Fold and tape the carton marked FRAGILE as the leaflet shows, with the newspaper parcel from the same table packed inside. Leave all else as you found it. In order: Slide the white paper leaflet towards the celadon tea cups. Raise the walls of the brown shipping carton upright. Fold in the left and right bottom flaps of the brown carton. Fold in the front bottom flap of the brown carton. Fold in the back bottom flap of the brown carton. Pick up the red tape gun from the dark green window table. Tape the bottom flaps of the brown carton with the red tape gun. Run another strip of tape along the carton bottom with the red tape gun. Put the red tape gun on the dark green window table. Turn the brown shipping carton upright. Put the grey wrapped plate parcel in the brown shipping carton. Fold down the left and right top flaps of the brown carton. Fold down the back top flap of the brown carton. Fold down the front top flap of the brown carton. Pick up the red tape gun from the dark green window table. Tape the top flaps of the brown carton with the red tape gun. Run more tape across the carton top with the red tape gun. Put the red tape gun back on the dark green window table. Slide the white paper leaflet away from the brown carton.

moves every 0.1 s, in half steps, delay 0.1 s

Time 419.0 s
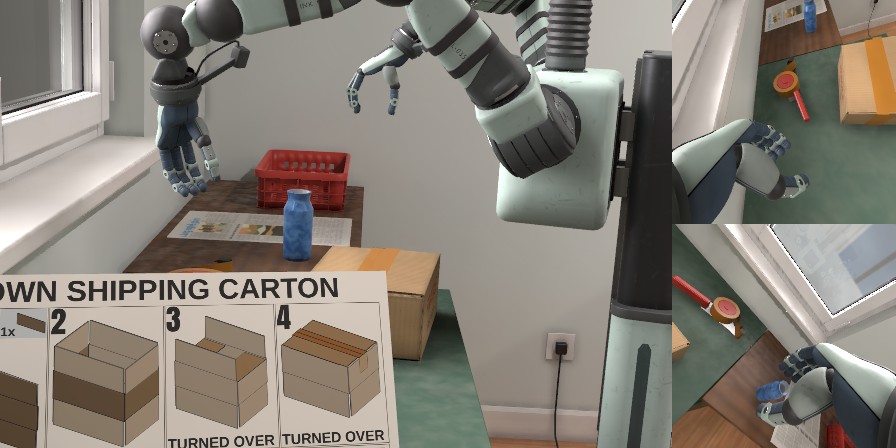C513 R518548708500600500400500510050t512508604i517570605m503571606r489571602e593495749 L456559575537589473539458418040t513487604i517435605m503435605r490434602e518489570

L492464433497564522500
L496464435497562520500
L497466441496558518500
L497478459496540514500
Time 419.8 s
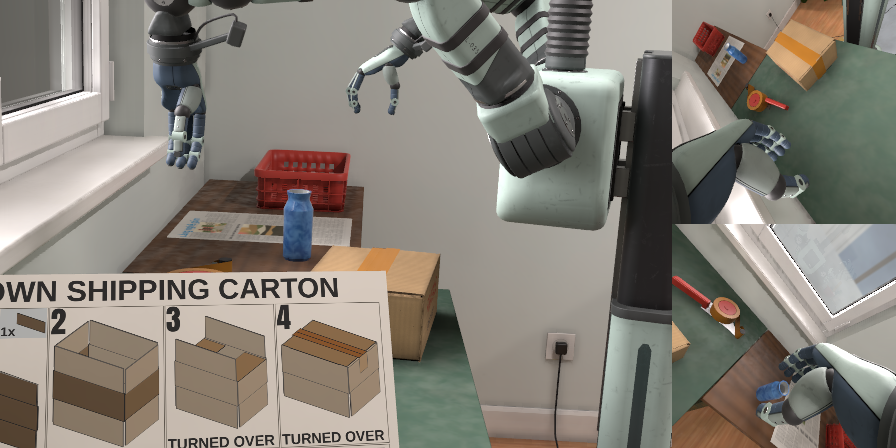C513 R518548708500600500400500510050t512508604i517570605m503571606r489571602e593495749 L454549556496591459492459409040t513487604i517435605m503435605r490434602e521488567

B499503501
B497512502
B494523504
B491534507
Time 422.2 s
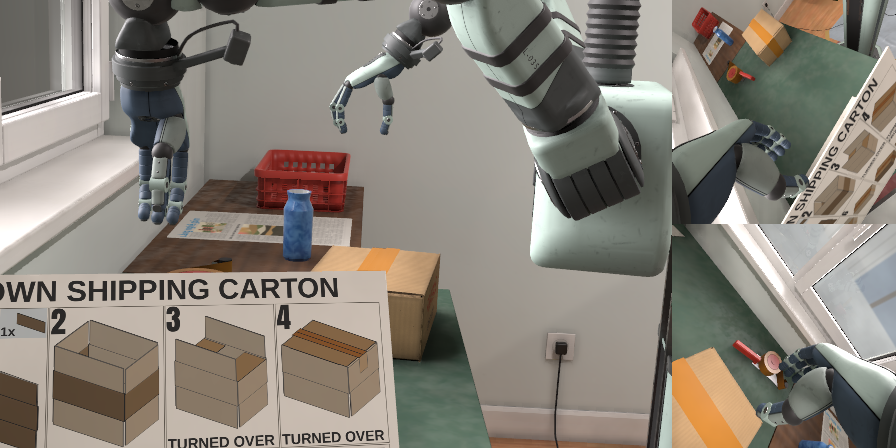C513 R512548636500600500400500501050t512508604i517570605m503571606r489571602e583494682 L461549479500591459500459409040t513487604i517435605m503435605r490434602e527488495

L511544477
L512554471
L511552473500502502500
L509544479
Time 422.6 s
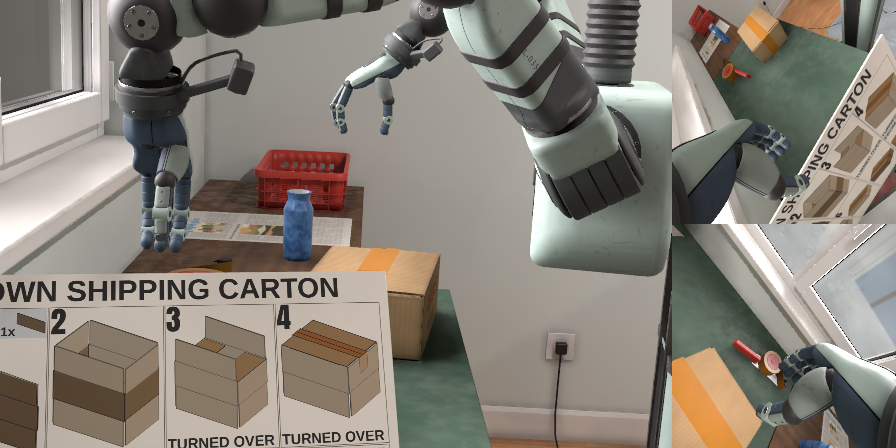C513 R512548636500600500400500501050t512508604i517570605m503571606r489571602e583494682 L462558474500591459500459409040t513487604i517435605m503435605r490434602e525490494

L506532485
L507526489
L507524493
L504514497
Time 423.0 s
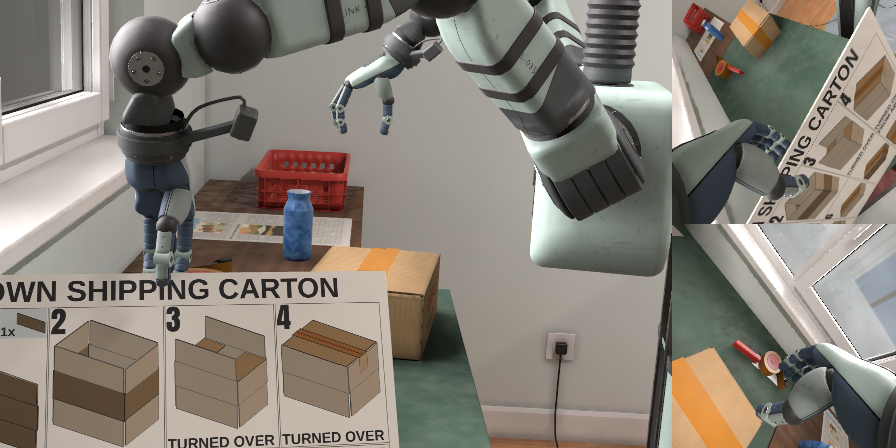C513 R512548636500600500400500501050t512508604i517570605m503571606r489571602e583494682 L463566471499591459500459409040t513487604i517435605m503435605r490434602e524492493

hold
hold
Lt500498500i500501500m500501500r500502500
Lt500495500i500505500m500505500r500505500
hold
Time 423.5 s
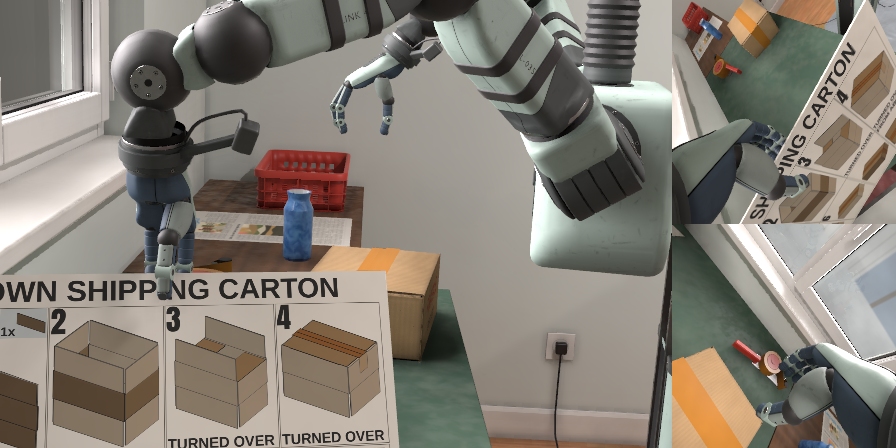C513 R512548636500600500400500501050t512508604i517570605m503571606r489571602e583494682 L463567471499591459499459409037t513485604i517436605m503436605r490436602e523493493

Lt500496500i500504500m500505500r500505500
Lt500497500i500504500m500505500r500505500
Lt500497500i500504500m500504500r500505500
Lt500497500i500504500m500504500r500505500
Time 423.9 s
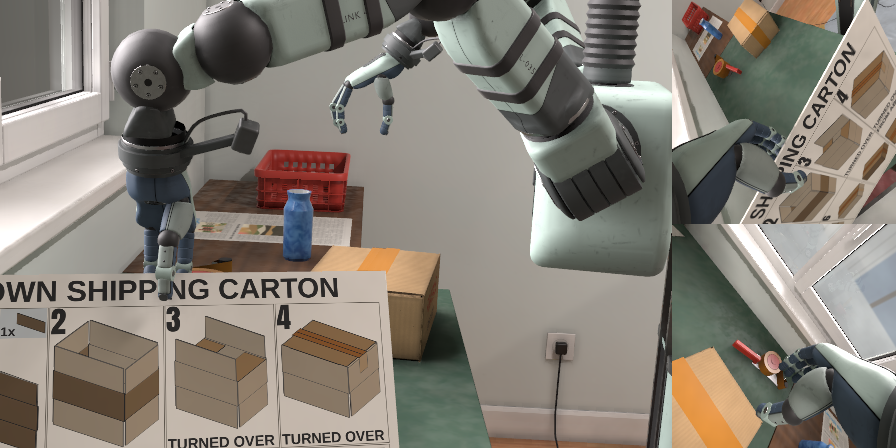C513 R512548636500600500400500501050t512508604i517570605m503571606r489571602e583494682 L463567471499591459500459409026t513481604i517442605m503443605r490442602e523493493

Lt500497500i500504500m500505500r500505500
Lt500496500i500504500r500505500
Li500504500m500505500r500505500
Lt499496500i500504500m500505500r500505500
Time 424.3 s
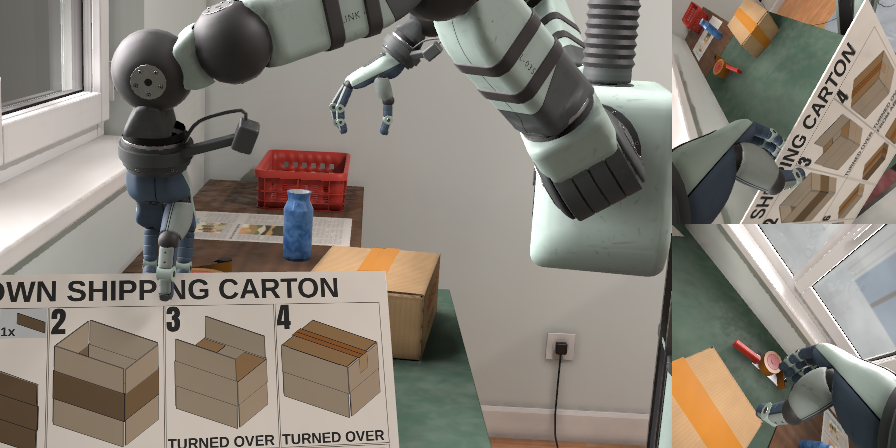C513 R512548636500600500400500501050t512508604i517570605m503571606r489571602e583494682 L463567471499591459499459409018t513477604i517447605m503448605r490448602e523493493

Lt499496500i500504500m500505500r500505500
Lt500496500i500505500m500505500r500505500
Lt500496500i500505500m500505500r500505500
Lt500496500i500505500m500505500r500505500
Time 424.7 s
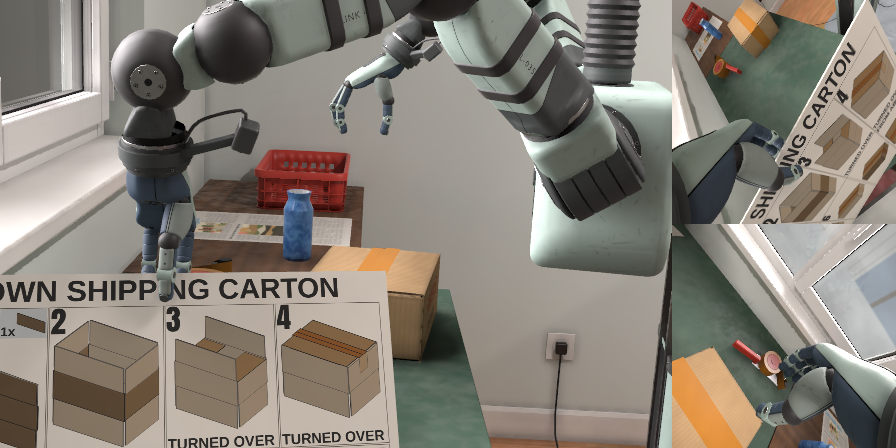C513 R512548636500600500400500501050t512508604i517570605m503571606r489571602e583494682 L463567471499591459499459409008t513473604i517451606m503454605r490454602e523493493

Lt500496500i500499500m500505500r500504500
Lt500496500i500498500
Lt500496500i500498500m500501500
Lt500495500m500500499
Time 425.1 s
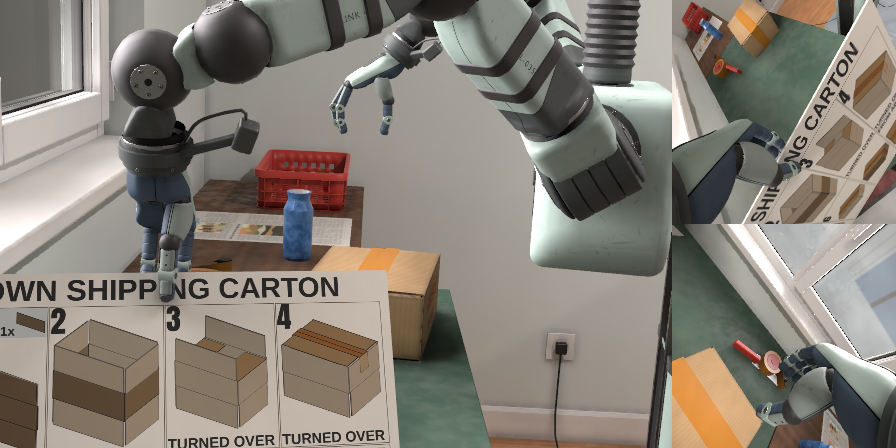C513 R512548636500600500400500501050t512508604i517570605m503571606r489571602e583494682 L463567471499591459499459409002t513469604i517451606m503457606r490458602e523493493

Lt501493497i500505498m501504498r500502500
Lt503478489i499515494m501510495r500503500
Lt505466478i499522489m501515492r501507496
Lt506463474i499522488m501516490r502508495
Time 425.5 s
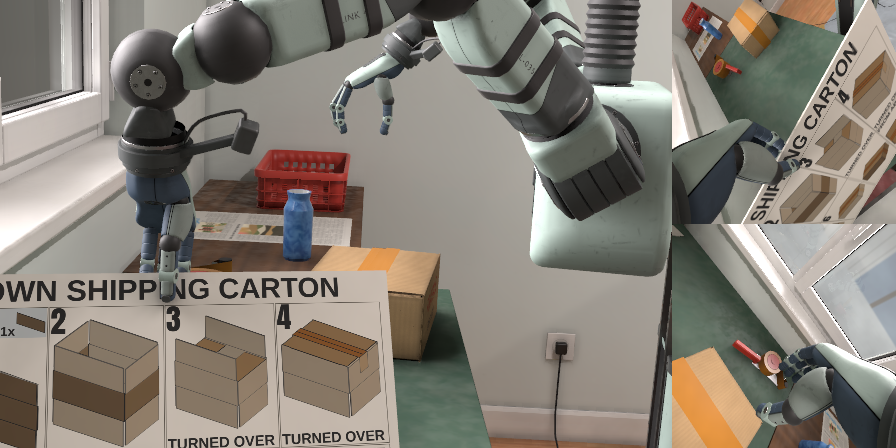C513 R512548636500600500400500501050t512508604i517570605m503571606r489571602e583494682 L463567471499591459499459409000t513465603i517455604m503457606r489459603e523493493

Lr502508496
Lt505464475r501506497
hold
hold
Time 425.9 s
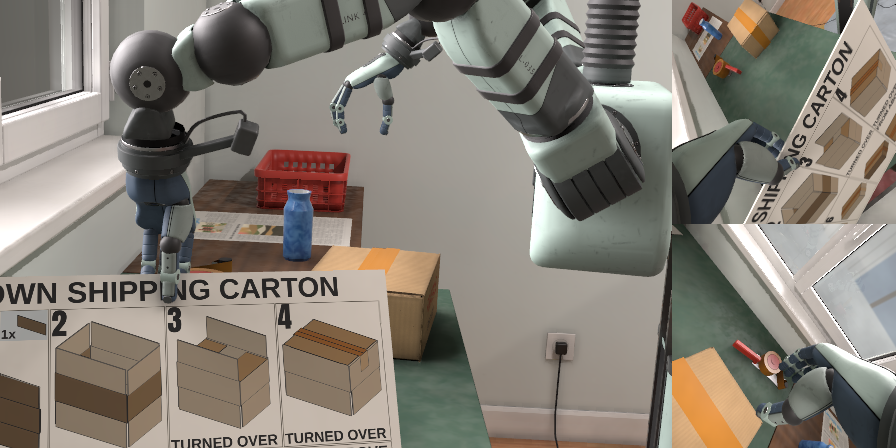C513 R512548636500600500400500501050t512508604i517570605m503571606r489571602e583494682 L463567471499591459499459409000t514465603i517455604m504457605r490460602e523493493

hold
hold
L504494501
L504492501
hold
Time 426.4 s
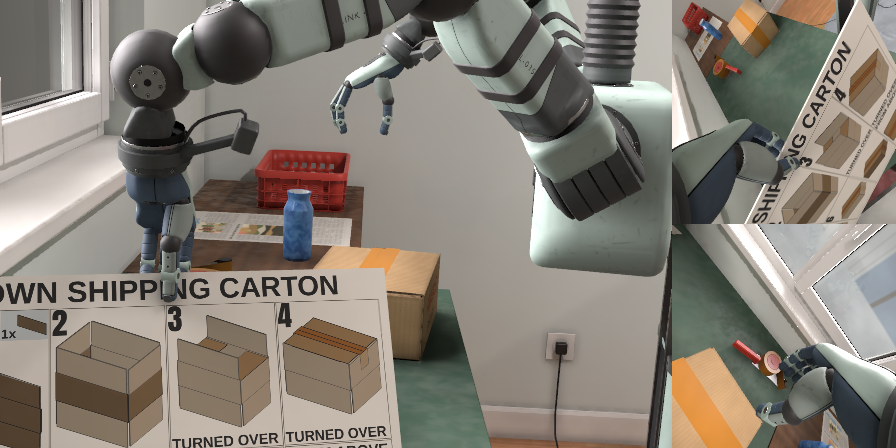C513 R512548636500600500400500501050t512508604i517570605m503571606r489571602e583494682 L463567470499591459499459409000t514465603i517455604m504458605r490460602e524493493

hold
hold
L504484501
L504472501
L502466500
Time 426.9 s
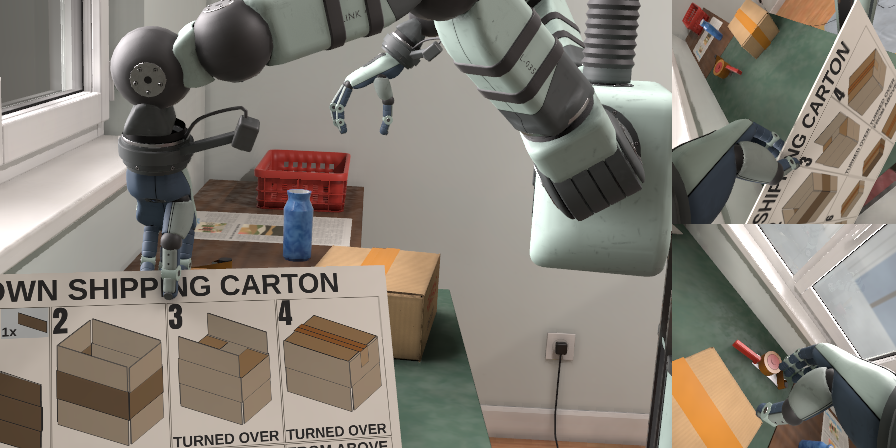C513 R512548636500600500400500501050t512508604i517570605m503571606r489571602e583494682 L464565470499591459499459409000t514465603i517455604m504458605r490460602e524492493

L502468502
L504478502t503465475m501515491
hold
L502496502
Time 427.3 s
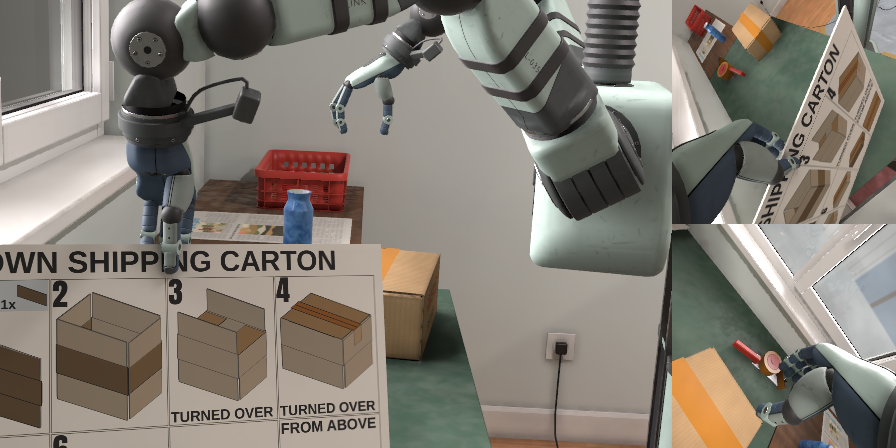C513 R512548636500600500400500501050t512508604i517570605m503571606r489571602e583494682 L464560470499591459499459409000t515465603i517455604m504459605r490463600e526491492

hold
hold
Lt502464475r500501499
hold
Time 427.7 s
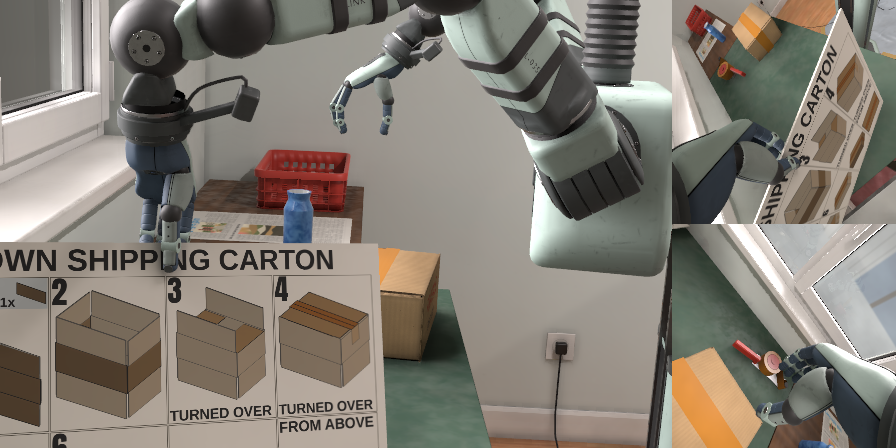C513 R512548636500600500400500501050t512508604i517570605m503571606r489571602e583494682 L463560470499591459499459409000t515465603i517455604m503459605r490463600e525491492

L504498501
hold
hold
hold
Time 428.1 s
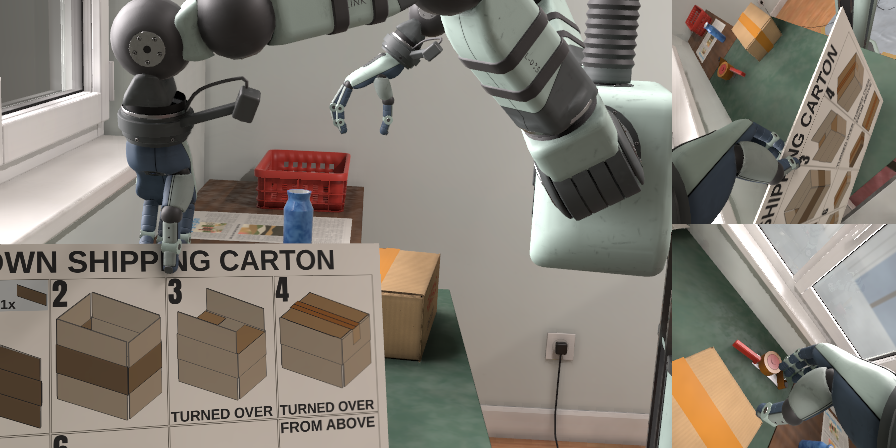C513 R512548636500600500400500501050t512508604i517570605m503571606r489571602e583494682 L463560470499591459499459409000t515465603i517455604m503459605r490463600e525491492

L501496526496488498500
L496496550493476493500t501464475i499522487r500501500
L494496560491472493500
L498496560491472493500
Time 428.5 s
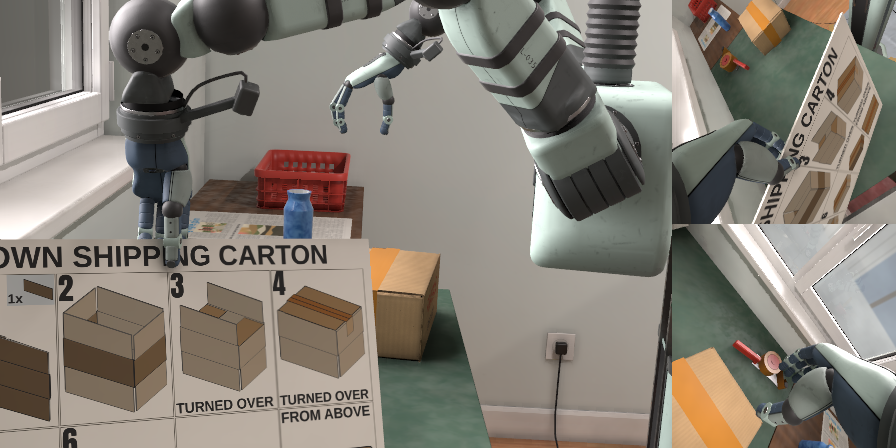C513 R512548636500600500400500501050t512508604i517570605m503571606r489571602e583494682 L462560478509589456511455411000t515465603i517455604m503459605r490463600e524489498

L499496556493474493500
L499496556493474495500
L503496557495468495500
L509496560498464498500
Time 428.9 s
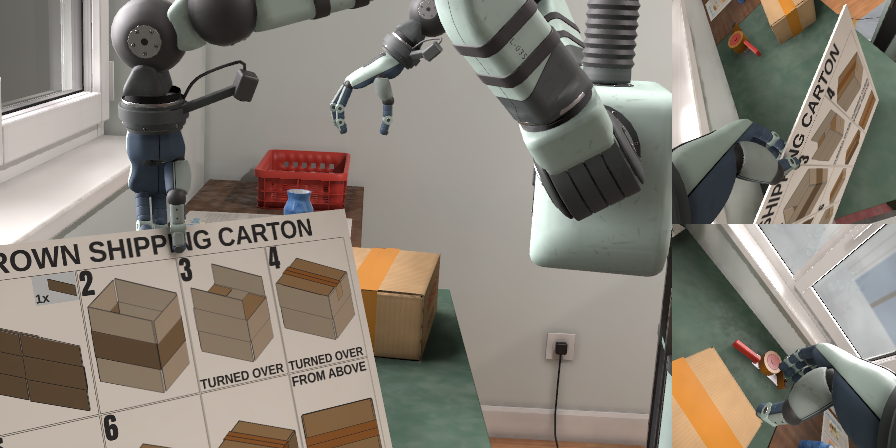C513 R512548636500600500400500501050t512508604i517570605m503571606r489571602e583494682 L462560490523586455527450418000t515465603i517455604m503459605r490463601e524486506

L515496558500464500500
L517496559500464502500
L516498561500464500500t500464475
L514498560500464500500
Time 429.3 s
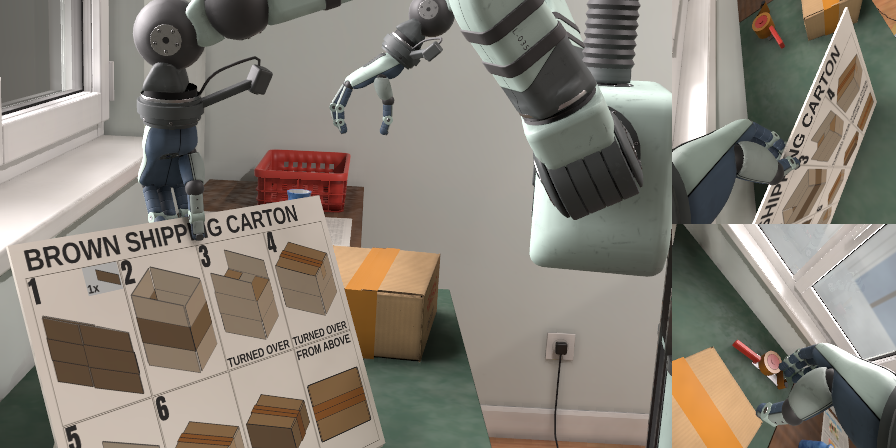C513 R512548636500600500400500501050t512508604i517570605m503571606r489571602e583494682 L465560503534587463549450428000t515465603i517455604m503459605r490463601e528482510

L514500552500468500500
L512500546500474500500
L513502542500476500500
L511504540500474500500
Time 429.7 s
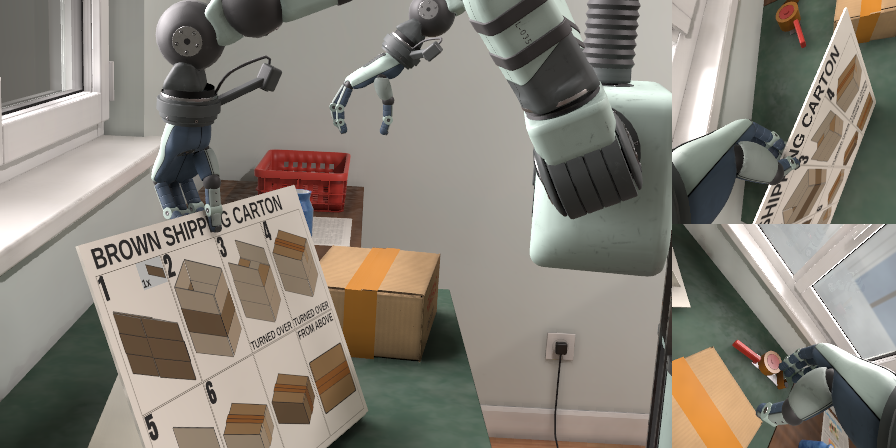C513 R512548636500600500400500501050t512508604i517570605m503571606r489571602e583494682 L467561514541587472563450441000t514465603i517455604m503459605r490462601e531479513

L511504540500474500500
L511504542500474500500
L513504542500474500500
L513504540500476500500
